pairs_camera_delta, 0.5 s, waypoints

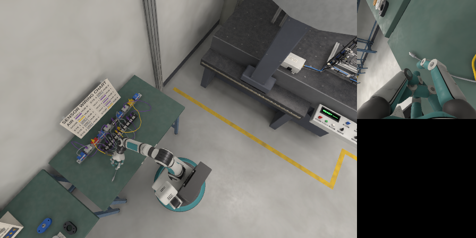R -520 383 1538, -40 83 40, 58 -11 81, 25, tips 0 23 109, 14 -4 147, -16 -18 82, -8 11 146, -23 -7 146. Base. Camera 2529, 3 -39 -92

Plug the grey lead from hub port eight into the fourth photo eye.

position x=-15 y=+62 z=+28 rotation rx=-7.7 ry=+10.4 rz=-5.2 grip=+1 thumb thumb_x=+0 thumb_y=+5 thumb_z=-9 index index_x=+0 index_y=+0 index_z=+0 middle middle_x=+3 middle_y=+2 middle_z=+12 ring ring_x=+0 ring_y=+0 ring_z=+0 little little_x=+0 little_y=+0 little_z=+0 | base forward=+0 left=+0 turn_left=+0.0
